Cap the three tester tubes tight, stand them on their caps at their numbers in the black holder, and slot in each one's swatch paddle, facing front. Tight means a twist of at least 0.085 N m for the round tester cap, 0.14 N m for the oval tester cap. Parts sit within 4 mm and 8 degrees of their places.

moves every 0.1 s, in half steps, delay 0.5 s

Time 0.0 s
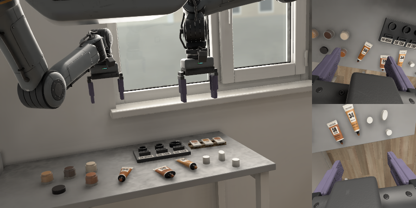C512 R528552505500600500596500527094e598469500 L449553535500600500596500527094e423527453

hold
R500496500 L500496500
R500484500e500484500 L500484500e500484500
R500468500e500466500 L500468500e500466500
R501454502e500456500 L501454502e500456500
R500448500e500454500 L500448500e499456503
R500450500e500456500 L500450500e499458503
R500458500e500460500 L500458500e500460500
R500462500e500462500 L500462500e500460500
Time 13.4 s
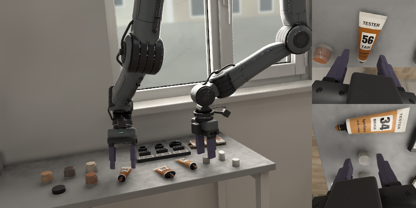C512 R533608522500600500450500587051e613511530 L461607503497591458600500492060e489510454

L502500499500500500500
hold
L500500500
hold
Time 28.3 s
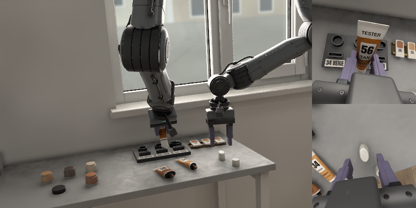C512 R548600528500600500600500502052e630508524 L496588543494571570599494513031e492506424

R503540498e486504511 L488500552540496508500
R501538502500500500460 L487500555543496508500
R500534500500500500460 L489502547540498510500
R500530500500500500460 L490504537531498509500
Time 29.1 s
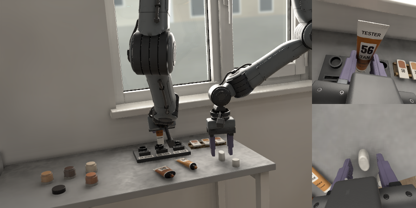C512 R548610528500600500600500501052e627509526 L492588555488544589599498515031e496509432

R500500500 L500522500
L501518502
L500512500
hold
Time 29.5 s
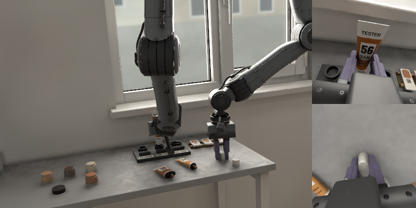C512 R548613528500600500600500501022e624509526 L491591558486533593599499516031e499511441

L500500500
hold
L500500500500500500515
L500500500500500500513
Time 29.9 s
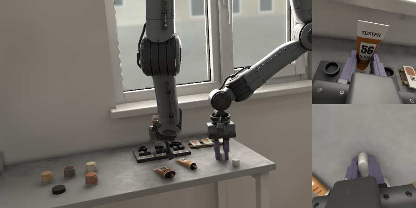C512 R548613528500600500600500501022e625509526 L491595558486533593599499516031e500511445

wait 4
R500496500 L501498497
R500476500 L502492480
R499454498499496506500 L505488459497500499528
R497442492496482524500 L507488439489498497500
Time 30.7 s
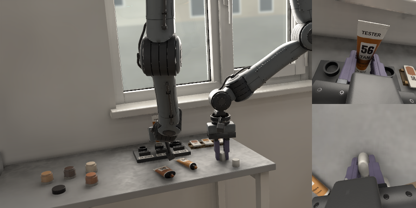C512 R548613528500600500600500501022e625509526 L491595558486533593599499516039e500511445

R497438488494466544500e588468516 L510490433477496493500
R496444486499458558500 L510500433461496487500
R495452484500456564500 L505508437447494484500
R494456483505456568500 L500512441440492483500
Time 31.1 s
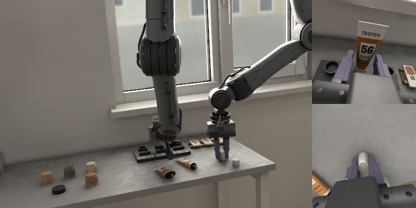C512 R548611528500600500600500501022e626509526 L491594557486533593599499516044e500511443

R495454484510458569500 L503514441436492481500e482492483
R498452485515462569500 L505512440436492481500
R498452485519466571500 L504510439436492481500
R501450483524470572500 L504508439436492481500
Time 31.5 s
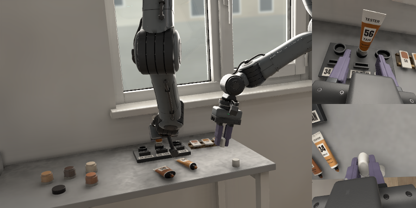C512 R547598526472596495593528522022e642503529 L493593543486551585598497518061e498508426

R503450486527474573500 L505506440436492481500
R504448488529480572500 L504504439435492484500
R505448490531486572500 L505504437435492484500
R508448486533492571500 L508502438436492481500
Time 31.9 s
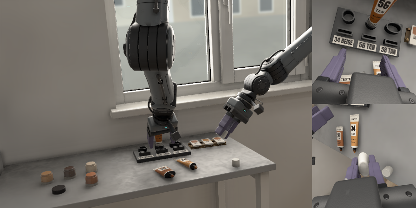C512 R546588522432572485558565550022e655494537 L494595529492585552596493526072e495506421

R509450487532496570500 L509502443441492481500
R508460490526500557500 L509508461455494486500
R505470492519502542500 L505516478473498491500
R503482493512502526500 L504516491488500496500
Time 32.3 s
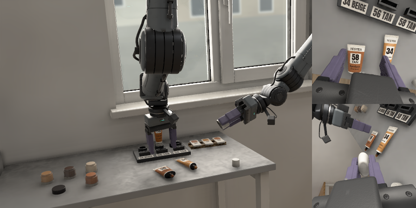C512 R547577519407531479508571570022e657492539 L495596515502600507593495535072e502509428

R502490496507502515500 L503512498
hold
hold
hold
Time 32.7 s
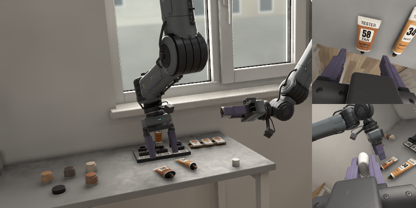C512 R548567517403489477475548584022e651497538 L497597503516593468591499542072e513511443

hold
L500518500
L502536499
L502540499
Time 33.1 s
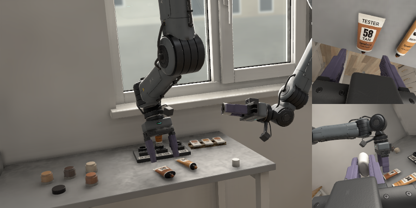C512 R549564516405477478470539587022e648499537 L497600502517591463591500542072e512512446

L500538500500500500460
L500536500500500500460
L498530501500500500460
L500516500
L500504500500500500460
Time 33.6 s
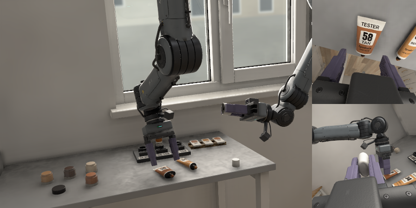C512 R549564516405477478470539587022e648499537 L497604502518591462591500542072e510512447

L502500499500500500460
L502500499500500500490
L500500500500500500490
L500500500500500500490
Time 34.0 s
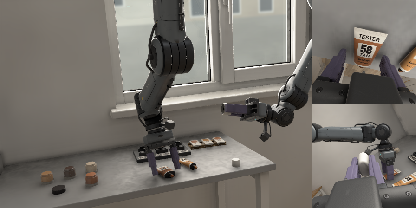C512 R549564516405477478470539587022e648499537 L497612502518591462591500542068e506512451

hold
hold
hold
hold
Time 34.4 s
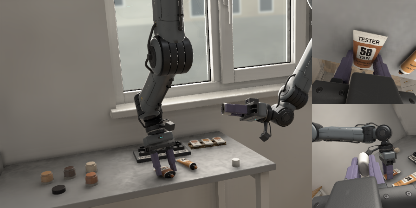C512 R549564516405477478470539587022e648499537 L497612502518591462591500542043e506512451

R498500501526506507500 L501478502501498502500
R497500499556514514500 L506452501503494501500
R497502499577520518500 L517432504504480502500
R499502498591524521500 L529422508506462506500
R497502499598524521500 L540420510511448510500
R497502499599524523500 L545424512512438511500
R497502499599524523500 L548426512514434510500
R497500499599526523500 L547426515514432510500
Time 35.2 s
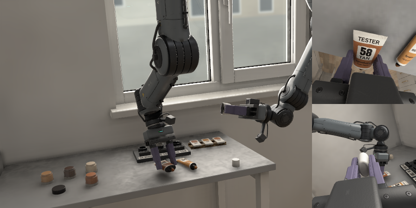C512 R549564516405477478475511596022e647499538 L498605502518592464589500545043e509512448

R497500499599526523500 L546426513514432510500
R494500499597526522500 L543426516515432512500
R483498496589522522500 L541426517515434512500
R472496494577518518500 L540430515515438509500
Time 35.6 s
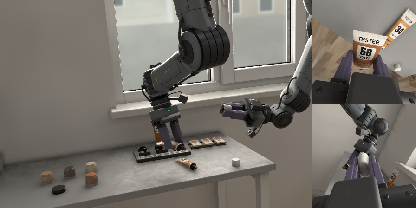C512 R548564516405477477496439579022e644500540 L507588505523595481564500577043e524509437

R465492494547512511500 L532444510511450507500
R467492492 L523460507508464505500
R473494495 L515476505507478503500
R486496497 L508488502503488501500
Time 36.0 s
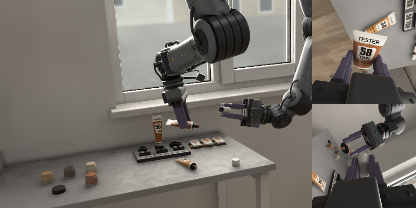C512 R548564516405477478518405524022e641502541 L516574508520598500524495597043e532503423

R496498498 L506494501
L503498501
hold
hold
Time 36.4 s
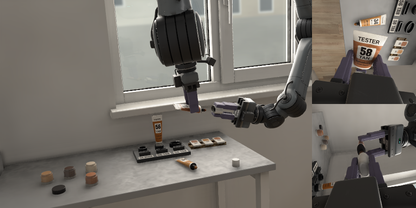C512 R540563514405476478527405486022e636504543 L523560510510598515484487598043e510502412

R488496500499498498500
R478492499
R475492497499498498500
R478494495
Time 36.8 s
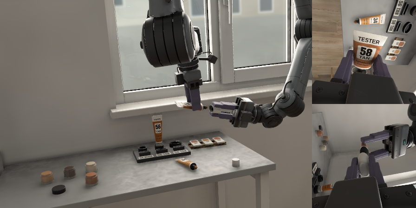C512 R539563513405476478527405486022e635504543 L524559510509598516481486597043e505503413

R478494495
R481494496497500499500
R489498497483496496500 L500500500504500502500
R497500499464492492500 L502500499508502502500
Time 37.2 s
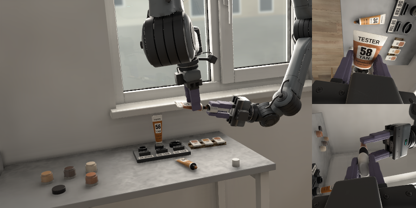C512 R536561513405477477526404487022e634504545 L524559510509598516481486597043e505503412

R497500499434484485500 L502500499515504502500
R499500498409478479500e511498491 L504500500519506504500
R497500499400478476500 L501500502522506505500
R496498500397476475500 L501498502522506505500
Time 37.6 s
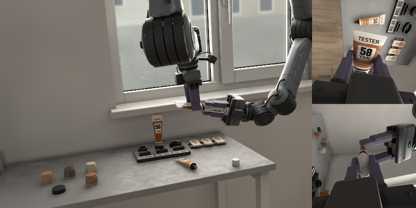C512 R532560512405477477525404490022e632505546 L524559510509598516481486597043e505503413

R501498497395476476500 L504500500522506505500
R497500499397476475500 L503500501522506505500
R498500497397476475500 L502500499521506503500
R499498498398476477500 L503498501522506505500e479484485
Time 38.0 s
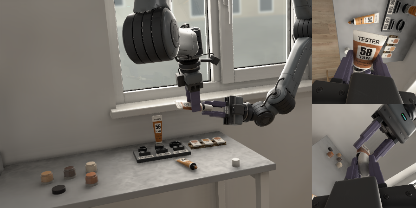C512 R531561512405477477511411544022e634504545 L524559510506596528484473595043e496500409

R499498498398476477500 L503498501522506505500
R497498499397476475500 L501500502522506505500
R497500499397476475500 L500500500522506505500
R499500498398476477500 L502500499522506505500
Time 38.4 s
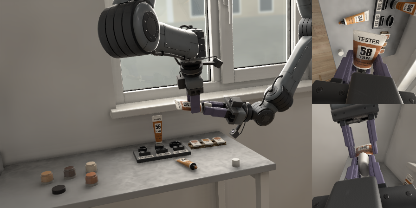C512 R531561512405478477484469594022e638503541 L524559510504590544489457590043e486497407

R499500498398476477500 L503500501522506505500
R498498501397476475500 L501500502521506503500
R497498499397476475500 L501500502521506503500
R499498498396476478500 L500500500522506505500
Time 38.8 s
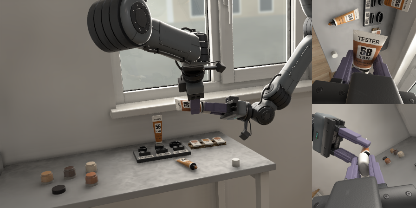C512 R531560512405478477469547582022e640503537 L524559511503581558495442581043e483493403

R499500498396476478500e493504481 L502500499522506505500
R500500500398476477500 L500500500522506505500
R498498501398476477500 L501500502522506505500
R498500501397476475500 L500500500519506504500
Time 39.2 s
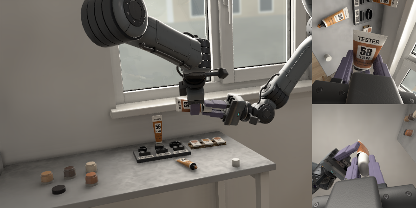C512 R531560512405478476474595517022e641503532 L524559511502570571500429570043e481490400

R497500499397476475500 L500500500519506504500
R498500501398476477500 L500500500520506506500
R498500501398476477500 L500500500522506505500
R500500500402478476500 L502500499520506506500
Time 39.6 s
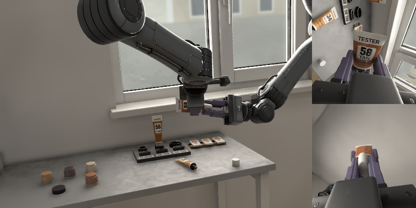C512 R531560512406478476496581441022e640504528 L524559511503557582507418557043e480489399

R500500500423482482500 L502500499515506505500
R498500501448488488533e478506483 L500500500511504503500
R497500502472494494500
R500500500
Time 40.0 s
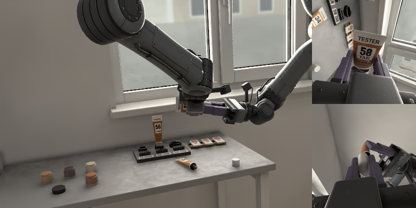C512 R531560512406477476521514403022e636506522 L524559511504543590512410542043e480489399

L502500499
hold
hold
R500500500508502502500
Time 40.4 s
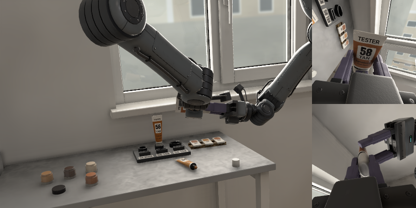C512 R531560512405477477531462413022e632507518 L524559511506533594516406532043e480490400

R500500500547512511500
R500500500588522520500
R500500500606526525500
R500500500610526525500
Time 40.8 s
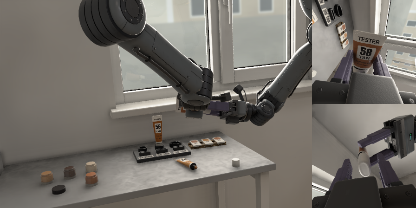C512 R531560512405477477531461413055e632507517 L524559511506533594516406532043e480490400

R498500501610526525500
R499500498608526524500
R500500500608526524500
R500500500609526526500
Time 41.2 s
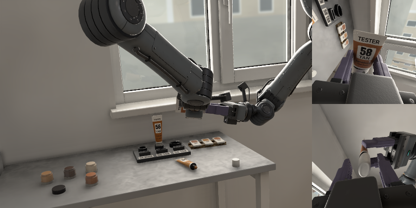C512 R531560512405477477522506403055e634507519 L524559511506533594515406532043e480490400

R500500500610526525500
R500500500610526525500
R501500497609526526500
R498500501609526526500
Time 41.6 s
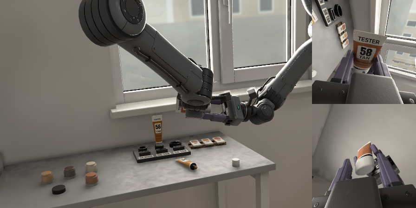C512 R531560512405477477496579438055e637505524 L524559511506533594516406532043e480490400

R500500500608526524500
R500500500602526523460
R500500500567516517460
R500500500530506507460
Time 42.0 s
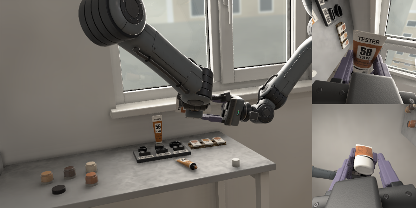C512 R531560512406477476472594520055e640504529 L524559511506533594515406532043e480490400

hold
R500500500502502499460
R499500498500502500465
hold
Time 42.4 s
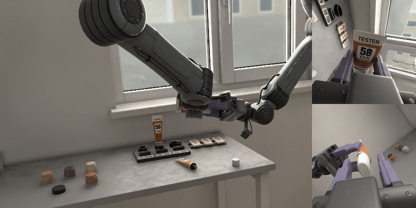C512 R531560512405477477468552579055e640504534 L524559511506533594515406532043e480490400

R500500500
hold
hold
R500500500475494494504
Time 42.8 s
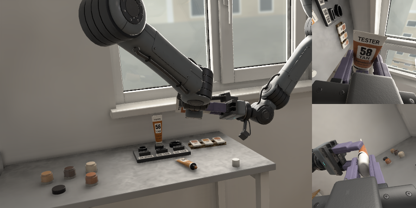C512 R531560512405478477469539587022e640503535 L524559511506533594516406532043e480490400

R500500500448486488500
R500500500420480482500e498502489
R500500500401476477500
R499500498392476476500 L500500500
R499500498390474475500
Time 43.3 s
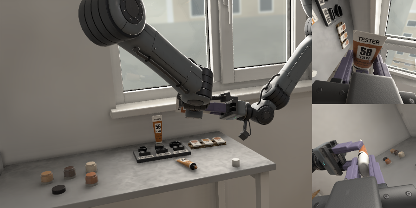C512 R531560512405477477469541586022e640503534 L524559511506533594516407532043e480490400

R499500498390474475500
R498500501390474475500
R500500500390474475500
R500500500390474475500
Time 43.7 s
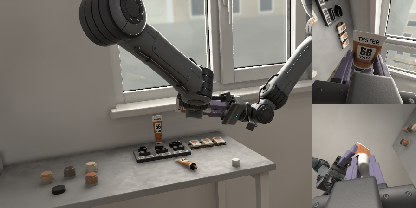C512 R531560512405477477470588537022e640504532 L524559511506533594516407532043e480490400

R498500501390474475500e486506481
R498500501390476475500
R500500500390476475500
R500500500392476476500
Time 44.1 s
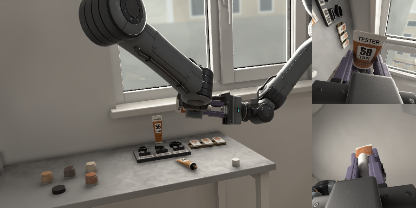C512 R531560512405478477490588454022e639505526 L524559511506533594516407532043e480490400

R498500501412480480500
R498500501434484485500
R500500500461492491500 L500500500503500501500
R500500500486498497504
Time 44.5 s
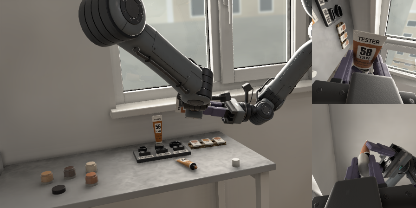C512 R531560512405478477518523404022e635506521 L524559511506533594516407532043e480490400

hold
L500498500506500501500
hold
hold
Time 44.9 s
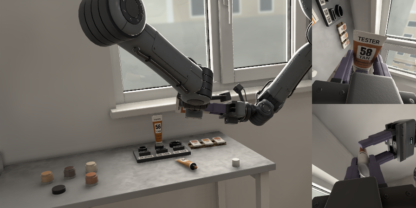C512 R530560512405478477530464412023e631507517 L524559511506534594515407533043e480490400

hold
R500500500497500499532
hold
R500500500
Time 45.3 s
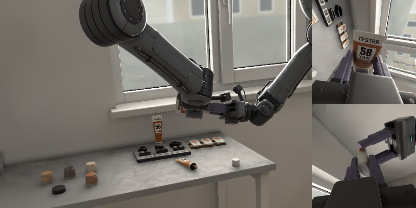C512 R530560512405478477530462413023e631507516 L524559511505533594515407532043e480490400

hold
R511502503 L493498500498500501500
R533508508 L481496496
R549518510510502494497 L474500500496502505500
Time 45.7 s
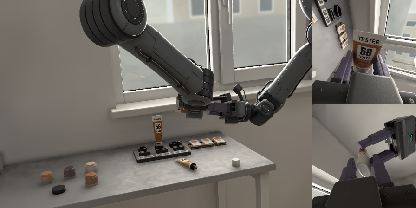C512 R530560512405478477530461413044e631507516 L524559511505532595516406531043e481490400

R551530510530504481507 L473508510492506514500
R542538502549504469500 L477520524490510525500
R525542498562500459500 L487530536486514535500e485518533
R513542499567496456500 L493536542482516539500
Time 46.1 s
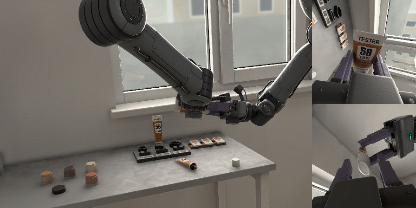C512 R532561512405477477530461413055e631507516 L523559511505532594516406531043e480490400

R513542499568490455500 L493538545482518539500
R515540498567484453500 L493540545482518539500
R517540497564478452500 L493538545483516541500
R517540497560472453500 L492538543482516542500
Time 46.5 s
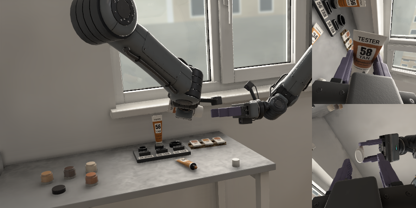C512 R542568513403500476524482405052e642502512 L517562514506539592531412536043e476489401

R518538495557466452500 L493536542482516542500
R519536497555460451500 L492536543483516541500
R524536497549456450500 L492538543482516539500e515528557
R524536497542452447500e480520517 L492536543482516539500e515526561
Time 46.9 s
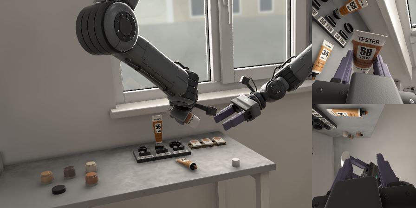C512 R545577513413545479534522409052e652494503 L516570524503552585560431540043e475495410

R522534498538450448500e469532536 L490534544482516539500
R522534498532446446500e457542560 L491532539485514536500
R523534495526444444500e439554588 L494526532488512529500
R519536497518456453500e436548583 L494518525491510523500
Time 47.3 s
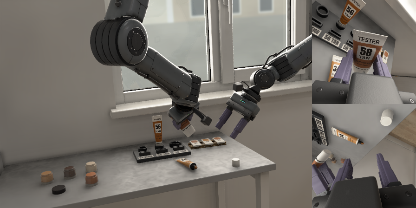C512 R549585512441579486567539437052e654492500 L514579533495563578583460538043e479502421

R514540503511474472500e452528547 L495512518493506516500
R508536502504488488500 L500510507495504510500
R503524498 L502506503497502507500
R499512498 L498502504
